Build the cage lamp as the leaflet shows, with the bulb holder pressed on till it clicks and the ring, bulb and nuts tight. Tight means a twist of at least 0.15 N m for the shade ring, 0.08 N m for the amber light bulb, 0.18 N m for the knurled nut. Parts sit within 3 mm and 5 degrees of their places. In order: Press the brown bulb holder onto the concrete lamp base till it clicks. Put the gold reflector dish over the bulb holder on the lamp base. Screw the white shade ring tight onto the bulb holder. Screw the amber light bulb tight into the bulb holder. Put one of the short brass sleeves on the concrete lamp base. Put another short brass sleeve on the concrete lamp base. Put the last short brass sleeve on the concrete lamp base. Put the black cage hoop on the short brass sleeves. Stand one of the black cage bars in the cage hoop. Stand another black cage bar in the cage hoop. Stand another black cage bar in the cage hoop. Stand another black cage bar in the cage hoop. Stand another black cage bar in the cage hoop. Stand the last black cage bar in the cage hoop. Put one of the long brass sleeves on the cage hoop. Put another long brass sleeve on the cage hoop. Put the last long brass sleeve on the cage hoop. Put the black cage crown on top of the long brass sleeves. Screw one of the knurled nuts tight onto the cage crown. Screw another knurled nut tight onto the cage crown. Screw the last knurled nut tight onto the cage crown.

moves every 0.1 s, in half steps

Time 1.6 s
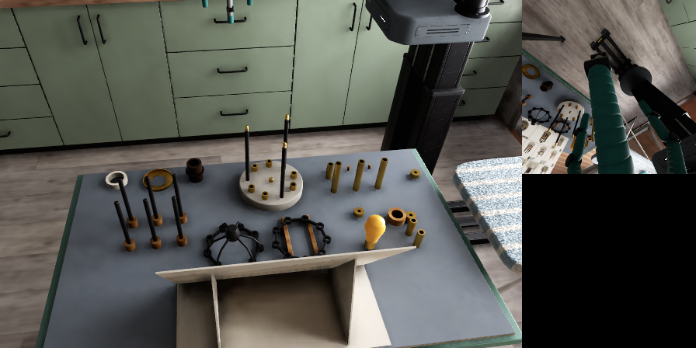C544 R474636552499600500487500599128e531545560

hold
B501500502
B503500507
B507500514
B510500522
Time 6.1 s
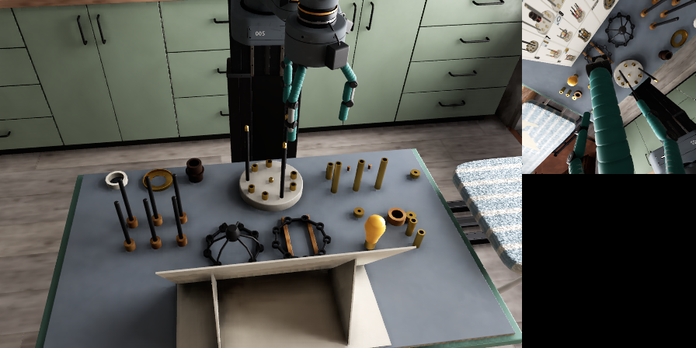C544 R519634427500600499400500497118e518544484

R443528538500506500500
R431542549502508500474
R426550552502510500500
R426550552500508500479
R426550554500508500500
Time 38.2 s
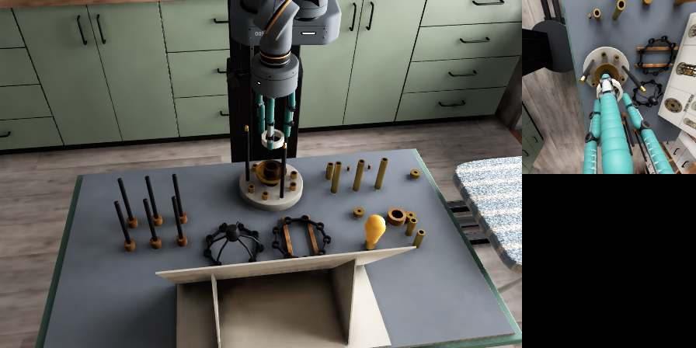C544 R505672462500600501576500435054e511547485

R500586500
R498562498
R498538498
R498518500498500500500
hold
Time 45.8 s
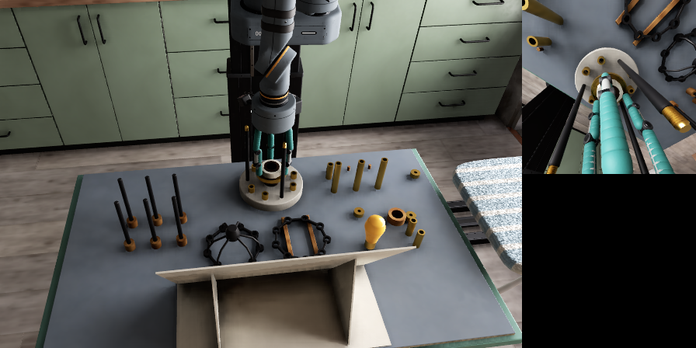C544 R504696462500600499506499400059e509565475

R500500500500388500500e493496487
R500500500500412498485e493498489
R500500500500458500500
hold
hold
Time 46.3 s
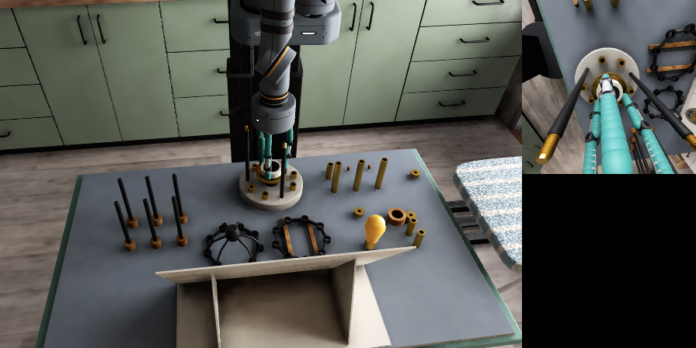C544 R504696462500600500570500429053e508565474

hold
hold
hold
hold
R500500500500526500500
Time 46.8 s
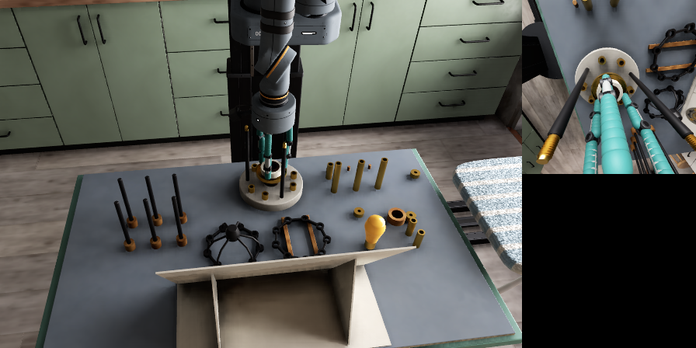C544 R504696462500600500570500429052e508565474

R500502500500572500500
R498502500500606500500e505506511
R498502500500616500500
R500502500500616500500
R498502500500616500500e505506511
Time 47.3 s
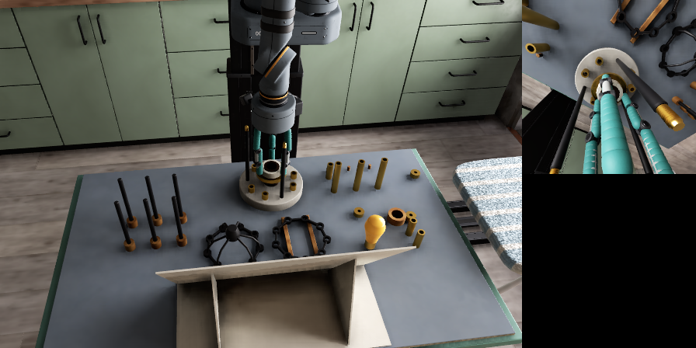C544 R504697462500600499498499400052e509566476

R498502500500616500500
R498502500500616502500
R498502500500616500500
R498502500500616500500
R498502500500616500500e507508515
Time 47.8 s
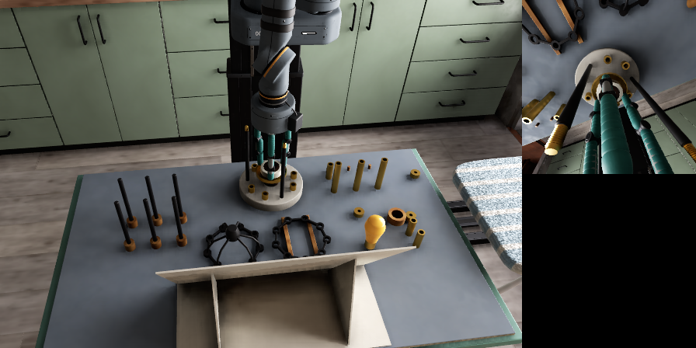C544 R504697462500600499410500457052e510566478

R498502500500618502500
R498502500500618502500
R498502500500616500500
R498502500500616500500
R498502500500616500500
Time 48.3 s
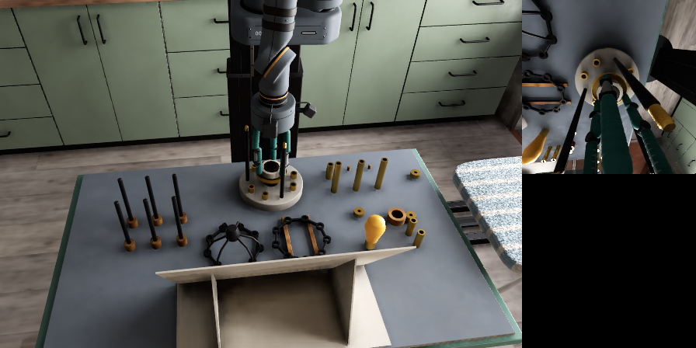C544 R504697462500600499428500569052e512567481

R498502500500616500500e504508509
R498502500500618502500
R498502500500618500500
R498502500500616500500
R498502500502616500500
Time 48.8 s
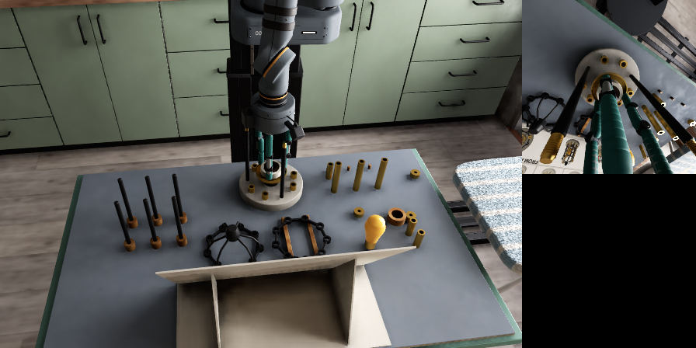C544 R504697462500600499518501598052e512568483

R498502500500616500500
R500502500500618502500
R500502500500616502500
R498502500500616500500
R498502500500616500500
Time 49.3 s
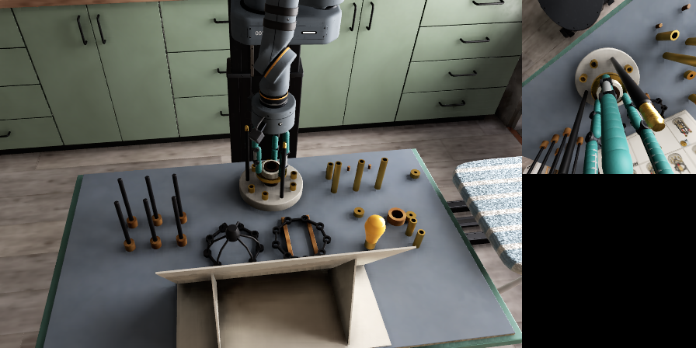C544 R504697462500600499598500518052e513569484

R498502500500590500500
R498502500500544500500
hold
hold
R500502500500500500514
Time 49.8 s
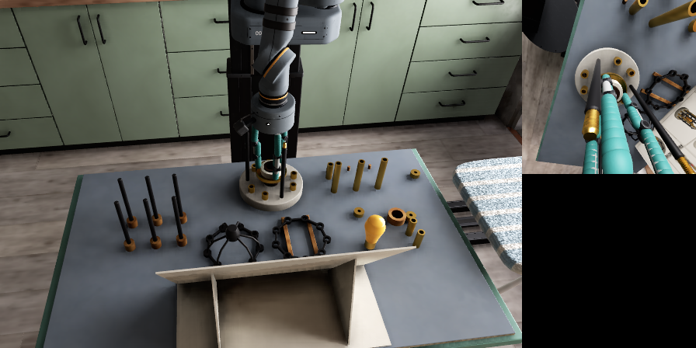C544 R504697462500600499597500477052e513569485

R500502500500500500507
hold
R500500500
R500500500500492502500e506504509
R500498500500452500500e504500507
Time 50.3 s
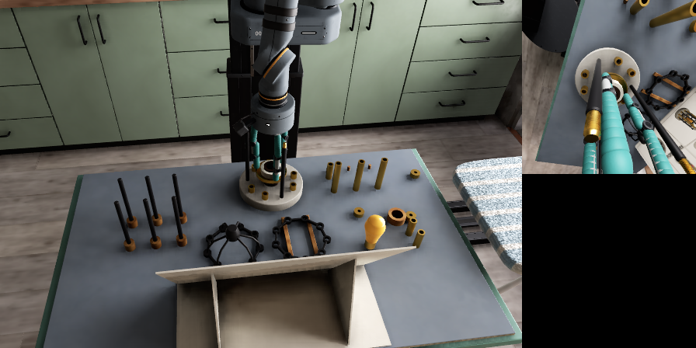C544 R504697462500600499598500479060e513570485

R500498500500406500500
R498498498500386500500
R500500500500384500500
R502500500500384500500
R500500500500384500500
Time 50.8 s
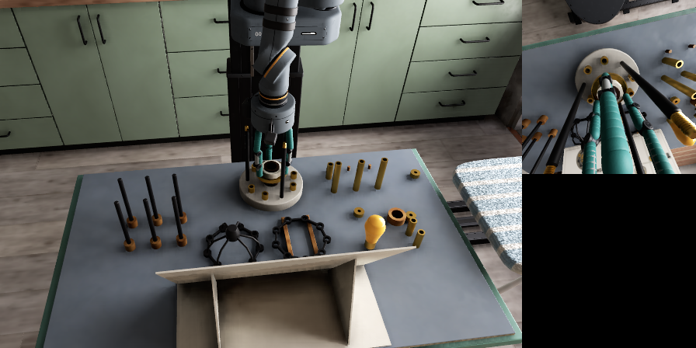C544 R504697462500600499571501571060e513569484

R500500500500384500500
R500500500500384500500e499500496
R500500500500384500500
R500500500500384500500
R500500500500384500500
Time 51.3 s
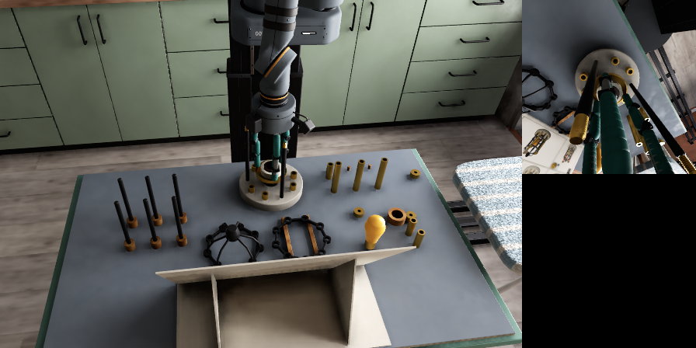C544 R504697462499600499469501595060e512568482

R500500500502384500500e499500494
R500500500502384500500
R500500500500384498500
R500500500500384498500
R500500500500384500500
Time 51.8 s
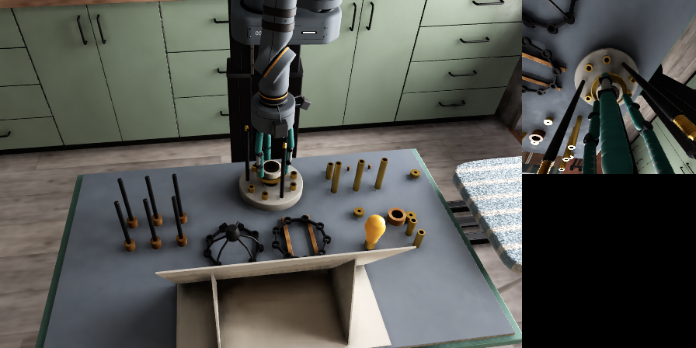C544 R504697462500600499404500527060e511567480

R500500500500382500500
R500500500500382500500
R500502500500384500500e496500493
R500500500502384500500
R500500500502384500500
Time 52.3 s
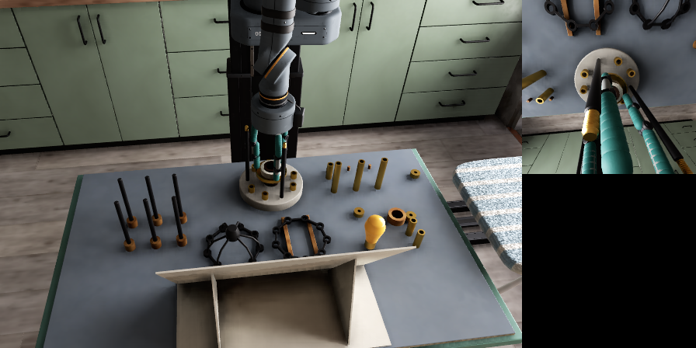C544 R504697462500600500442500419060e510566477

R500500500500384500500e496498491
R500500500500384500500
R500500502500384500500e495498489
R500500498500384500500e493500485
R500500500500392500485e493498485
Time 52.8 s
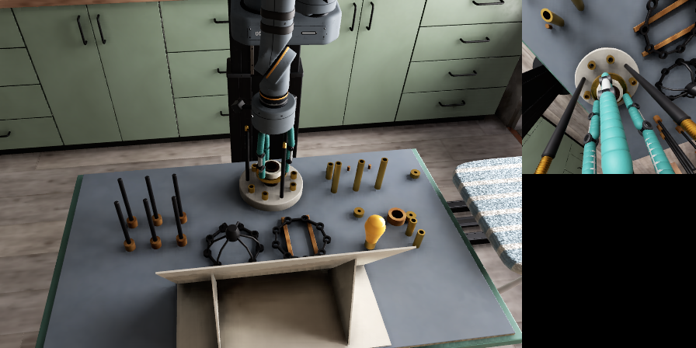C544 R504697462500600500546500411060e508565474

R500500500500434500500
R500500502500478500500
R500500500
hold
hold
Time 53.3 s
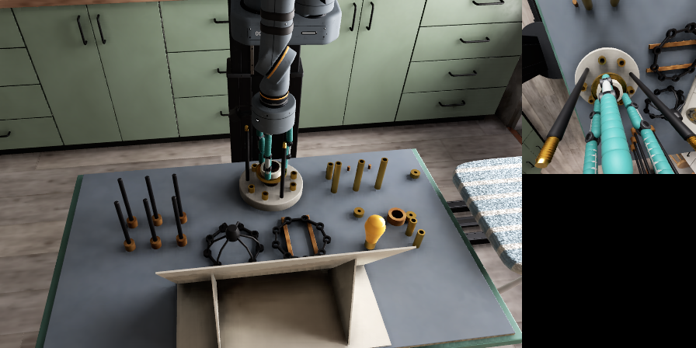C544 R504697462499600499570500429053e508565473

R500500500500508500500
R500502500500548500500
R500502500500592500500
R500502500500614500500e511508522
R500502500500616500500
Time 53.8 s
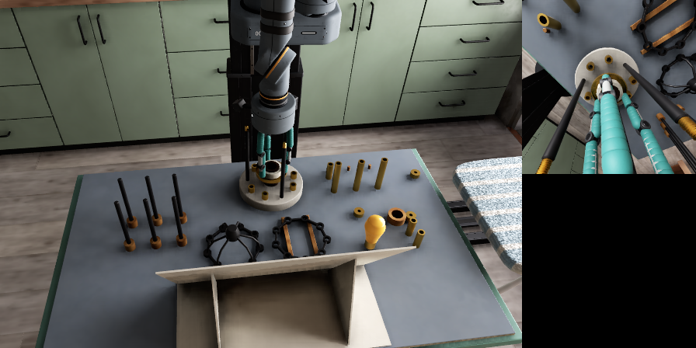C544 R504697462500600500519500402052e509566475

R500502500500616500500
R498502500500618500500e505508513
R498502500500616500500
R498502500500616500500
R498502500500616500500
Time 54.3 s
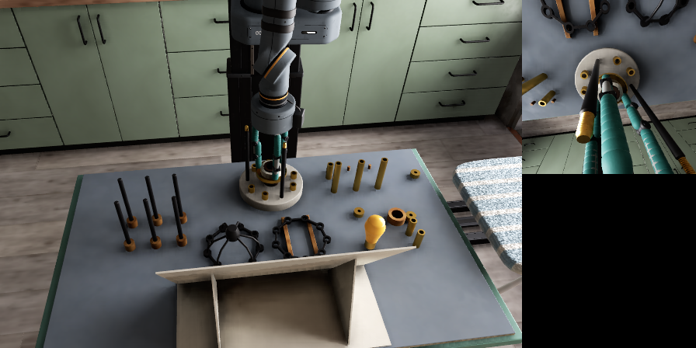C544 R504697462500600500422500438052e510567479

R498502500500616502500e509508510
R498502500500616502500
R498502500500618500500
R498502500500618500500
R498502500500616500490
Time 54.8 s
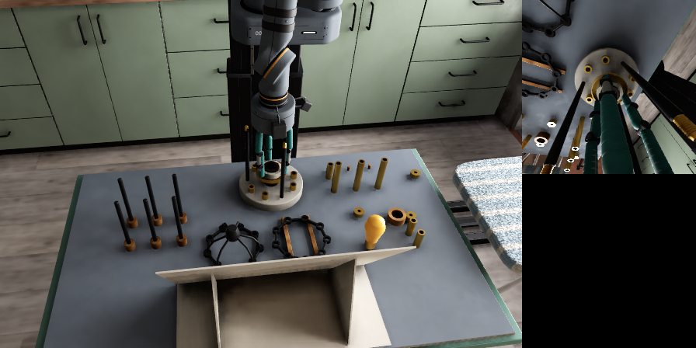C544 R504697462500600500405500532052e512568481

R498502500500616500500
R498502500500616502500
R498502500500616502500
R498502500500616500500
R498502500500616500500e507508513
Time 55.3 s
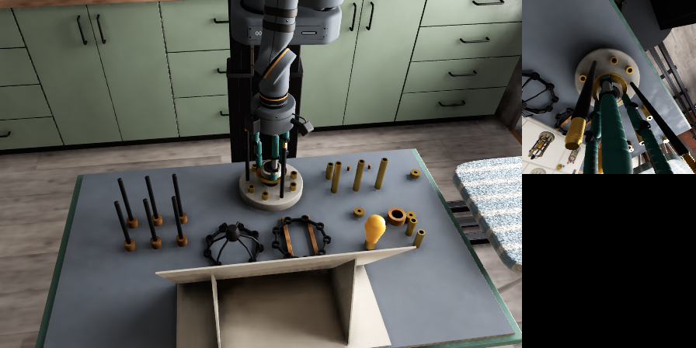C544 R504697462500600500485500599052e512569482

R498502500500616502500
R498502502500616502500
R498502500500616500500
R498502500500616500500
R498502500500616502500
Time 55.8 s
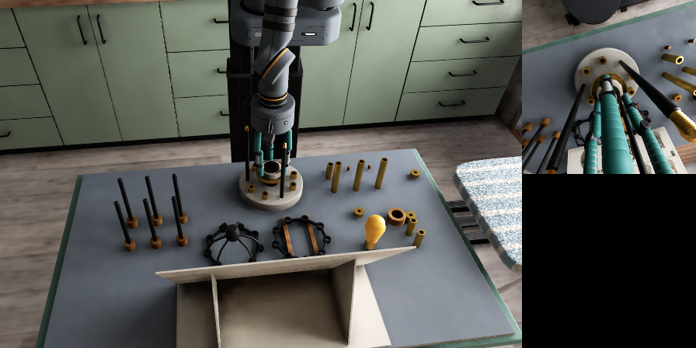C544 R504697462501600499581500558052e513570485

R500502500500618502500
R498502500500610502500
R498502500500568500500
hold
hold
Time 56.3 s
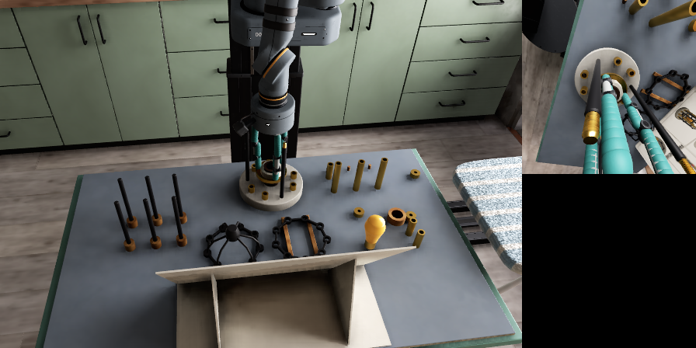C544 R504697462500600499597499477052e513570486

R500502500502500502514
R498502500502500502507
hold
R500500500
R502500500498492500500
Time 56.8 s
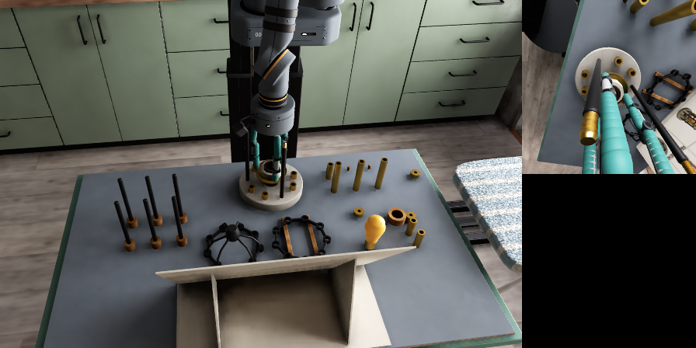C544 R504698462500600500597500476059e513570485

R502498500500454500500e504500507
R500498500500414500500
R500500500500394500500
R500500500500392500500
R500500500500392500500
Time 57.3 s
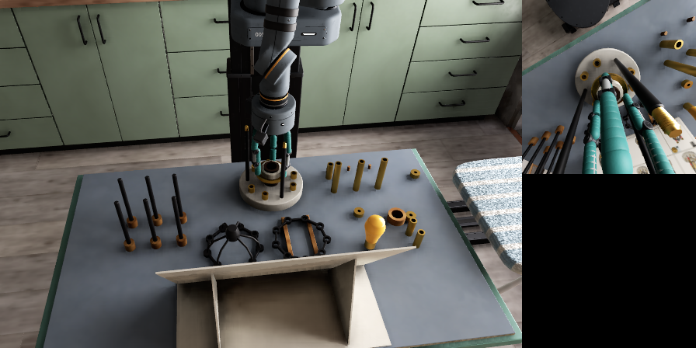C544 R504697462499600500592501540059e514570485

R500500500500392498500
R500500500502392498500
R500500498500392500500
R500500500500392500500e502498500
R500500502500392500500
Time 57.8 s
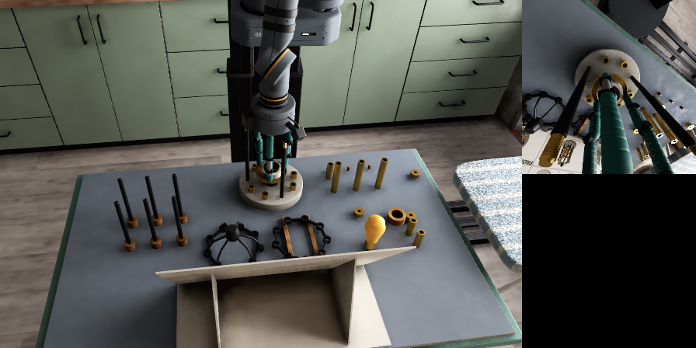C544 R504697462500600500504500600059e513569483

R500500502500392500500
R500500500500400500485
R500500498500438500500
R500500500
hold
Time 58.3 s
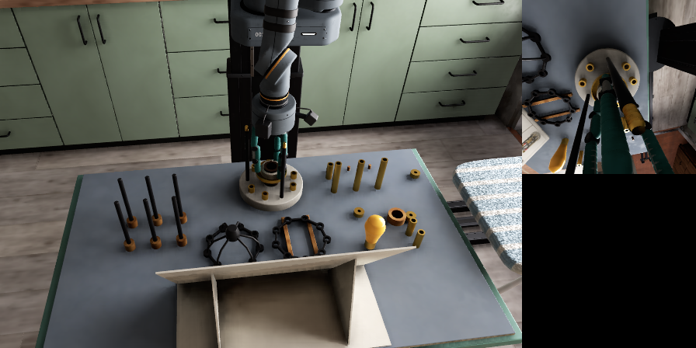C544 R504697462499600499440500580055e512568482

hold
R498500500502500500500
R498500500500508500500
R498502500500548500500
R498504500500590500500
